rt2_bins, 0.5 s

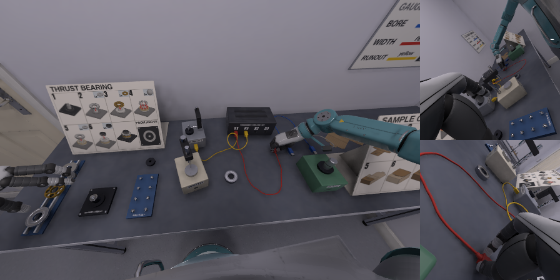R 480 -378 17, 18 1 -98, 15 99 4, 2, tips 15 35 124, 16 60 125, 7 44 67. L 311 338 219, 12 -32 -94, -32 88 -34, 96, tips 15 12 123, 21 -106 124, 4 -106 125. Base. Camera 135 -12 539, 65 -10 -75, -16 -99 0

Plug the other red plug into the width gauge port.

0 122 135 155 129 128 128 255 128 128 128 128 128 128 128 128 127 128 128 128 128 128 128 0 128 128 128 128 128 128 128 128 128 128 128 128
